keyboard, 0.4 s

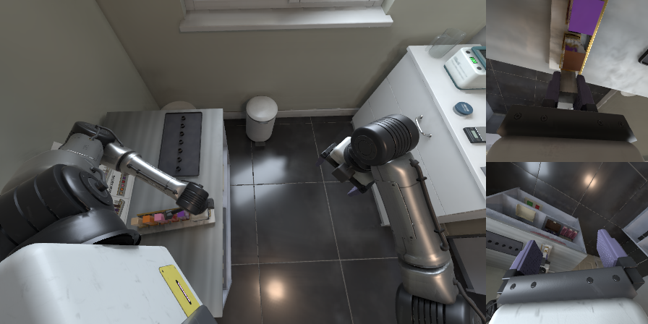R 241 475 172, 0 100 0, 65 0 -76, 94. L -147 754 133, 0 100 0, -16 0 99, 24. Base. Camera 856, 0 92 40, 100 0 0

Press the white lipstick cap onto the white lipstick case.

L> f10 x8
